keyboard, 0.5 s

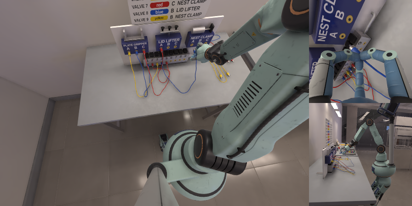R 265 498 539, -11 68 72, 11 73 -68, 1, tips 0 -9 130, 8 2 133, -9 2 133. Base. Head -9 68. Camera 661, 0 93 37, 100 0 0

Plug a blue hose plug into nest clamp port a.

> a4 f1 w16 x1 index -1 0 -1 middle 1 -1 -1
